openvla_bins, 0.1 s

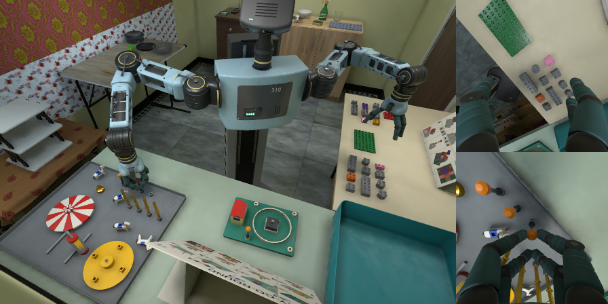R -342 120 912, -1 73 68, 92 -27 29, 11, tips 18 -13 131, 19 14 131, -19 6 131, -19 -6 131. L 635 -103 983, -1 73 68, 54 58 -61, 112, tips 19 66 131, 19 -66 131, -19 -66 131, -19 66 131. Base. Camera 1575, 1 -73 -69

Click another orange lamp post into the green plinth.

128 126 126 128 128 128 0 128 128 128 128 128 128 128 128 128 128 128 128 128 128 128 128 128 128 255 128 128 128 128 128 128 128 128 128 128 128 128 128 128 128
